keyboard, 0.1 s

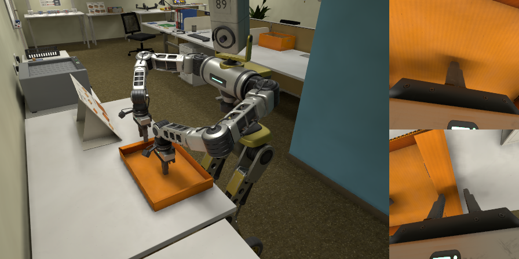R -247 658 1079, 1 100 0, -51 0 86, 45. L -127 713 883, 0 100 -1, -51 1 86, 0. Base. Camera 727, 0 50 87, 100 0 0

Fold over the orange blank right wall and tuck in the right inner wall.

-
